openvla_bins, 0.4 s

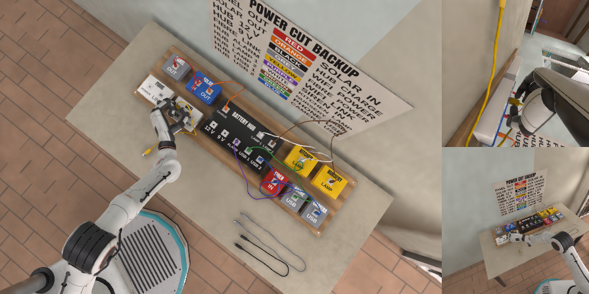R -167 -172 1248, 55 -70 46, -80 -59 5, 9, tips 24 45 155, 25 89 157, 9 62 104, -14 57 93, -30 56 84. Base. Camera 1277, 0 -15 -99

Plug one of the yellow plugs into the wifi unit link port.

128 129 125 128 128 128 0 128 129 128 129 122 128 128 128 128 128 128 128 128 128 128 128 128 128
